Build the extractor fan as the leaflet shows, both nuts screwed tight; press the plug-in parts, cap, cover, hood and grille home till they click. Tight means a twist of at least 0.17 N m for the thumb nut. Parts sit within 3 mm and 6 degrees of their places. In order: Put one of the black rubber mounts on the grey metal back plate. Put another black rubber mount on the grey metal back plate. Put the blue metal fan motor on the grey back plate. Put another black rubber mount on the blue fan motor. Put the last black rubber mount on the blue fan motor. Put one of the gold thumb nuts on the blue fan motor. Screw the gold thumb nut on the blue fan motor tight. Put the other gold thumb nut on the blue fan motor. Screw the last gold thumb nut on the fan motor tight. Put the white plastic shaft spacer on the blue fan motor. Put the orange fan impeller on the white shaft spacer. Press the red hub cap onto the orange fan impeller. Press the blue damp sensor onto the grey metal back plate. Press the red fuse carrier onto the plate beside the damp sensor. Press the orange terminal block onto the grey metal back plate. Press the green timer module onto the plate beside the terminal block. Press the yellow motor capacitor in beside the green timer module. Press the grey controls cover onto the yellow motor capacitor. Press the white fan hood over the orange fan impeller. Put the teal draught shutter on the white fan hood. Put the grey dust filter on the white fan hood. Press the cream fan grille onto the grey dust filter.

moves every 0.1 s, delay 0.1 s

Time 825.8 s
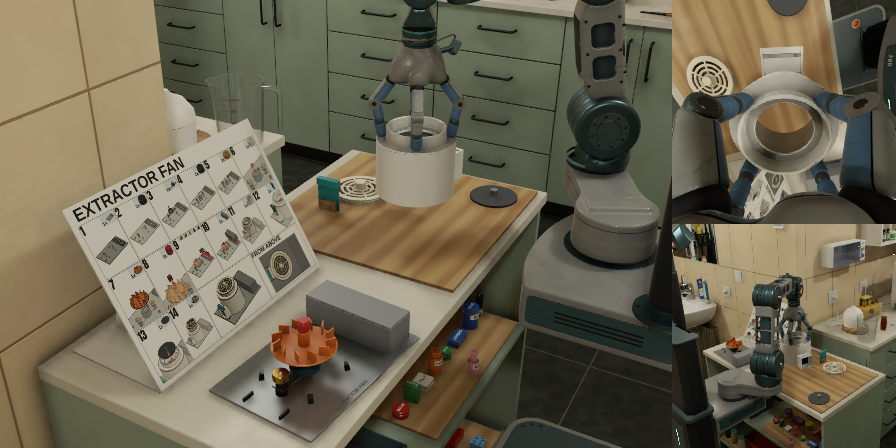C528 R535640606500600500490500400106t500437657i563500658m500562658r439500658e606569600

R493495482500516500500
R493495482500516500500
R492495481499515500500
R491495481499515500500
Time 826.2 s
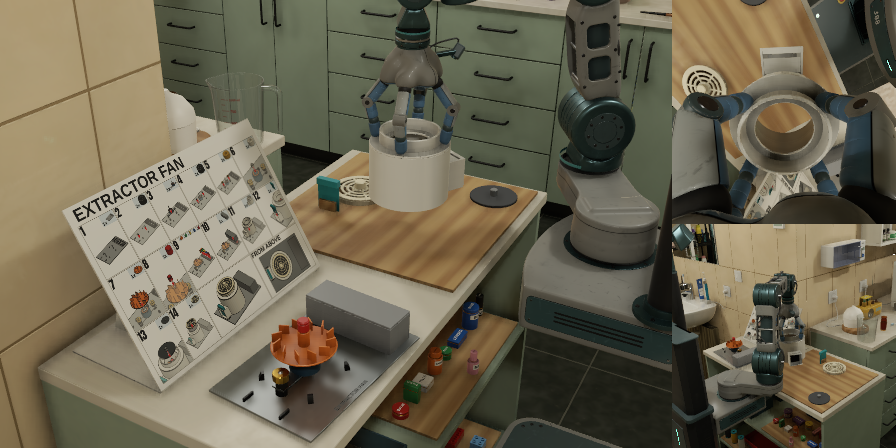C528 R531638598500600501467501406106t500437657i563500658m500562658r439500658e603569599

R492495482500516500500
R493495481500516500500
R492495481500515500500
R492495482500515500500
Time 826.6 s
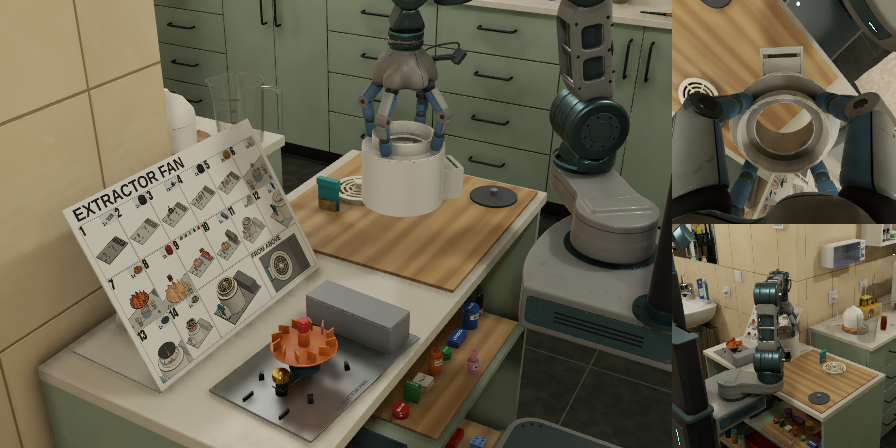C528 R528636590500600500445500416106t500437657i563500658m500562658r439500658e600569598

R492495481499515500500i476501497m499476497r523501497
R492495481499516500500i476501497m499476497r523501497
R492495482500516500500i476501497m499476497r523501497
R492495482500515500500m499476497r523501497
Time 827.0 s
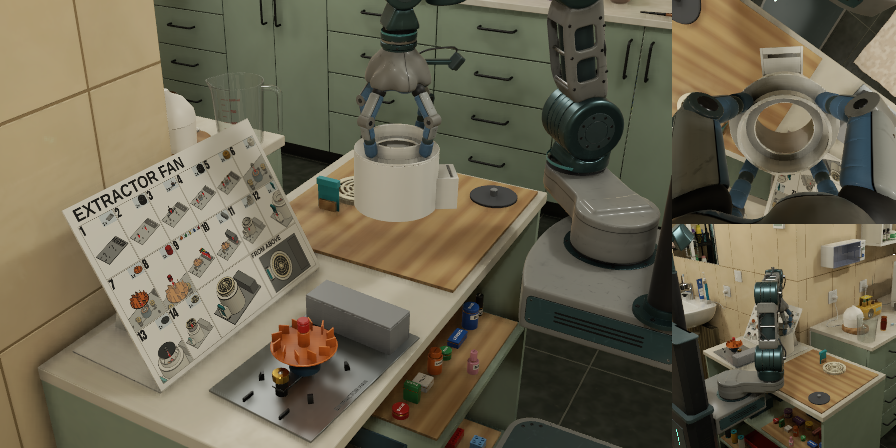C528 R524634582500600500427500432106t500437657i563500657m500562658r439500658e595569596

R492495481500515500500i476501498m499476497r523501497
R492495481500516500500i476501498m499476497r523501497
R491496480500516500500i476501498m498476497r523501497
R491498479499515500500i476501497m498476497r523501497
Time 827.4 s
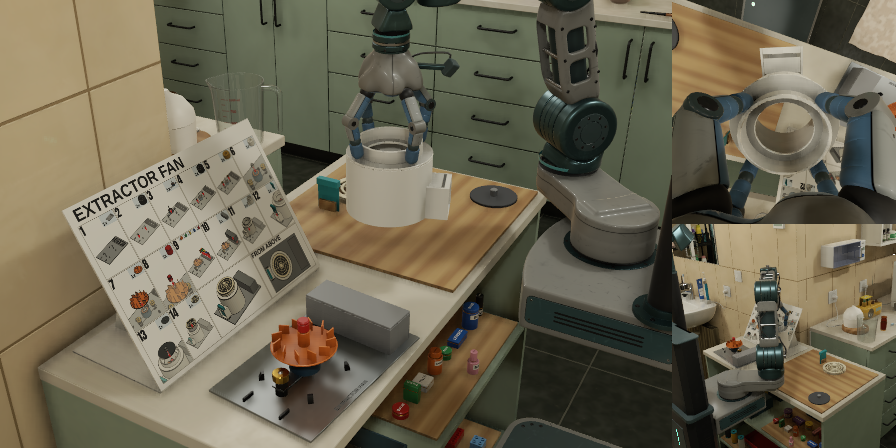C528 R521632574500600501413500451106t500437657i563500658m500562658r439500658e590570593

R490499478499515500500i476501497m498476497r523501497e485506492
R490499478500516500500i476501498m498476497r523501497
R491499478500516500500i476501498m498476497r523501497
R491499478500516500500i476501498m498476497r523501497
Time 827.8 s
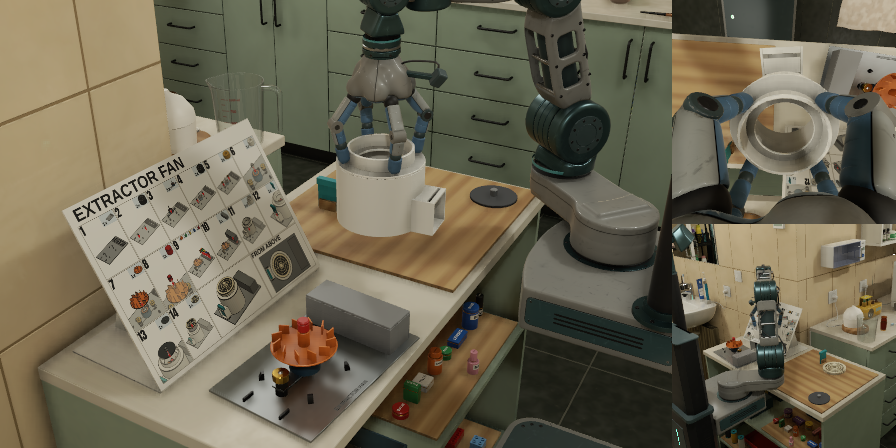C528 R517632564500600500404500473106t500437657i563500658m500562658r439500658e584572590

R491499478500516500500i476501497m498476497r523501497
R490499477500516500500i476501497m498476497r523501497
R490498477500515500500i476501498m498476497r523501497
R491498478499515500500i476501498m498476497r523501497
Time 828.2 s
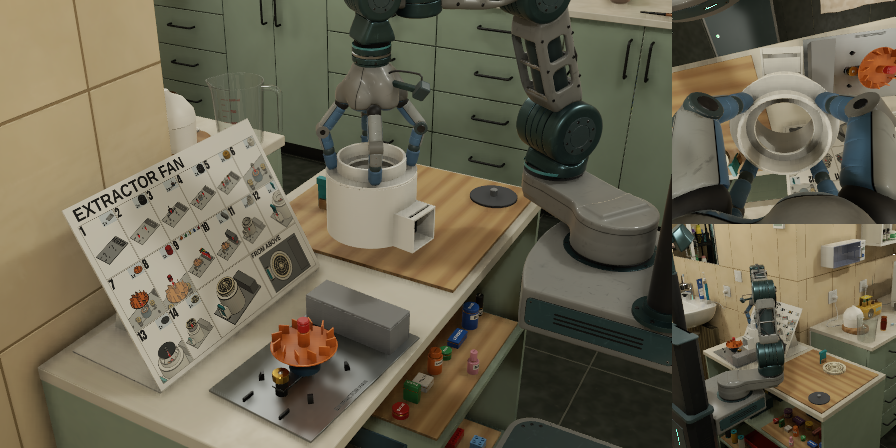C528 R512632554500600501400500498106t500437657i563500657m500562658r439500658e577573585

R490498478499516501500i476501498m498476497r523501497
R490498478499516501500i476501497m498476497r523501497
R490498478500516500500i476501497m498476497r523501497
R490499478500516500500i476501498m498476497r523501497
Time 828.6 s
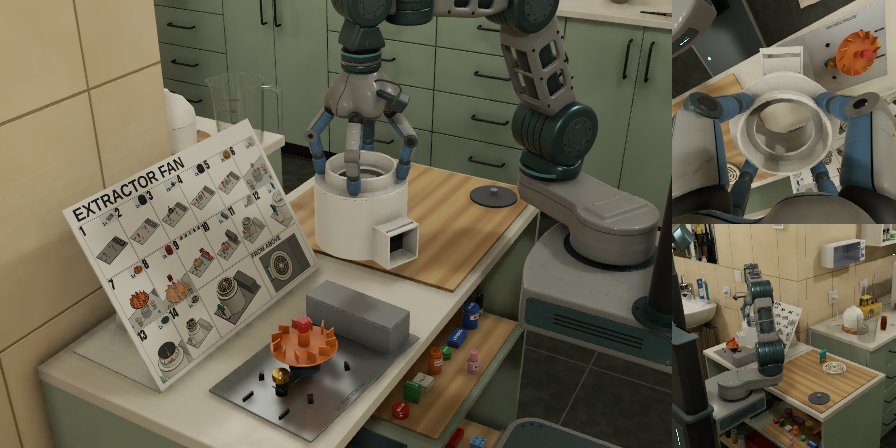C528 R508631545500600500402500522106t500437657i563500658m500562658r439500658e571575579

R490499478500516500500i476501498m498476497r523501497
R491499478500515500500i476501498m498476497r523501497
R491498477500515501500i476501497m498476497r523501497
R491499477500516501500i476501497m498476497r523501497
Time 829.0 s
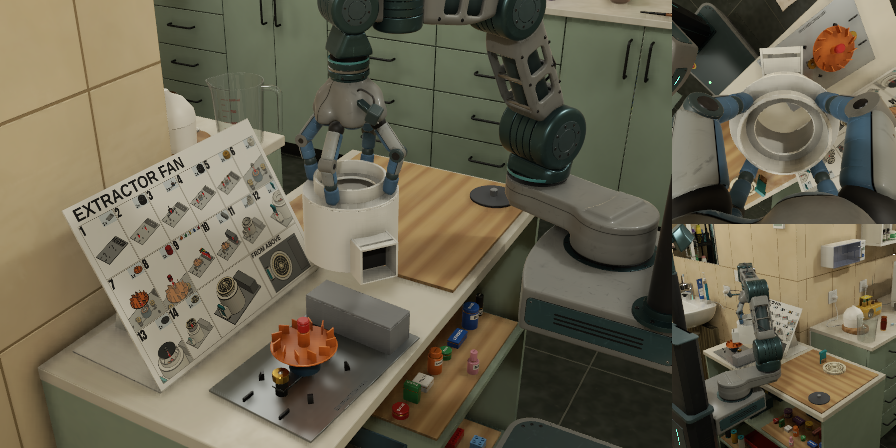C528 R504631535501600500410501544106t500437657i563500658m500562658r439500658e564576572

R491499477500516500500i476501497m498476497r523501497
R491499479500516500500i476501498m498476497r523501497
R490500479500516501500i476501498m498476497r523501497
R490502480500515501500i476501498m498476497r523501497
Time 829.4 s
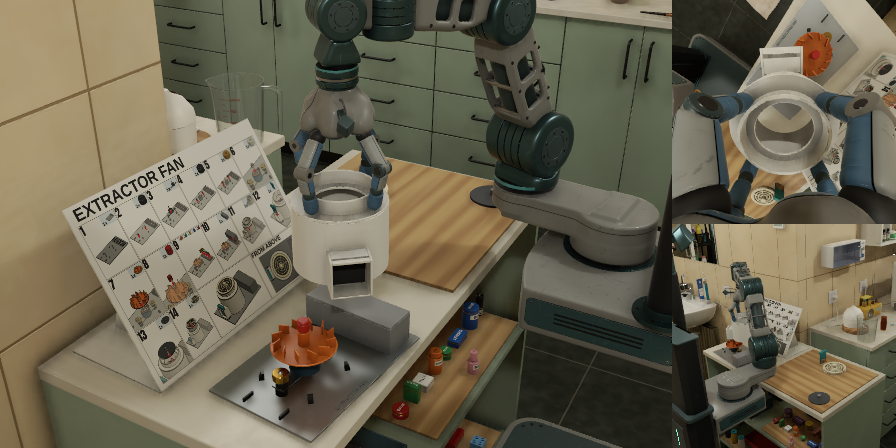C528 R500631526501600500424501565106t500437657i563500657m500562658r439500658e559575563

R490503481500515500500i476501497m498476497r523501497
R490502481500516500500i476501497m498476497r523501497
R490502480500516500500i476501497m498476497r523501497
R491503480500515501500t500514499i476501498m497476497r523501497
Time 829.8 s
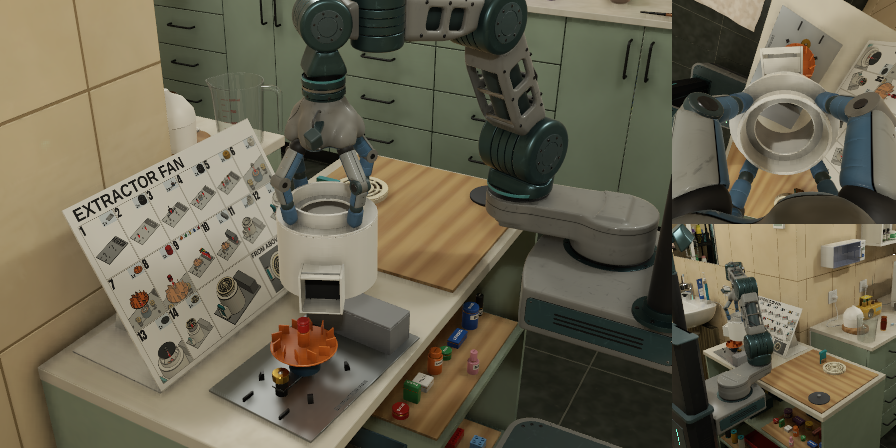C528 R495632517501600500442500581106t500437657i563500657m500562658r439500658e554576555

R490503481500515501500i476501498m497476497r523501497
R490502481500515500500i476501497m497476497r523501497
R490503479500516500500i476501497m497476497r523501497
R490503480500516501500i476501497m497476497r523501497
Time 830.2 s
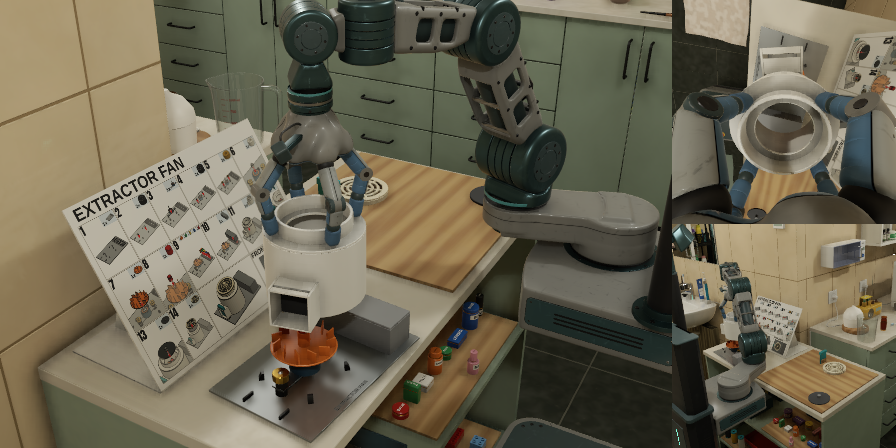C528 R491633508501600500462500593106t500437657i563500657m500562658r439500658e550577545

R490502480500515501500i476501498m497476497r523501497
R491501481500514501500i476501498m497476497r523501497
R495501488500509500500i476501497m497476497r523501497
Ri476501497m497476497r523501497
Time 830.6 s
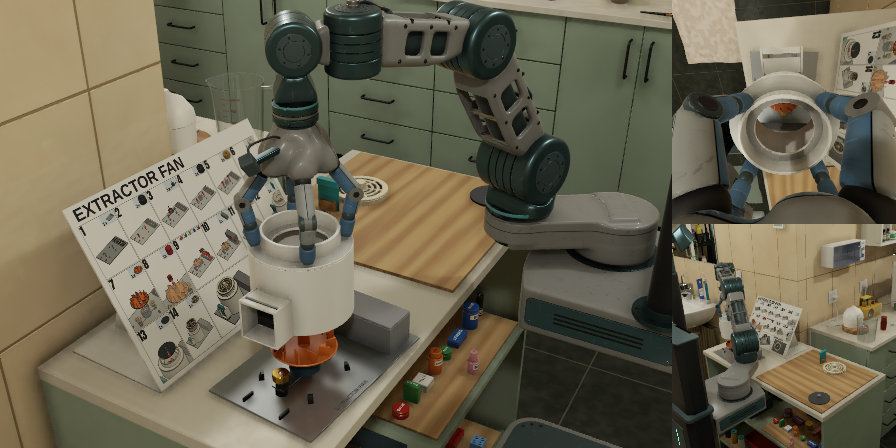C528 R486635500500600500485500599106t500437657i563500658m500562658r439500658e547579534

Ri476501497m497476497r523501497
Ri476501498m497476497r523501497
Ri476501498m497476497r523501497
R500499500500500501500i476501497m497476497r523501497
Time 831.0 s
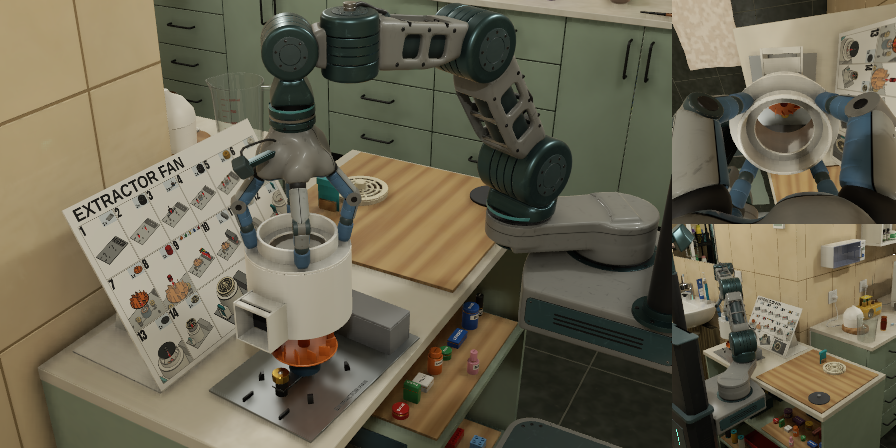C528 R486635499501600500487500599106t500437657i563500657m500562658r439500658e546579533

Ri476501497m497476497r523501497
Ri476501497m497476497r523501497
R500500500i476501498m497476497r523501497
R500505501i476501498m497476497r523501497
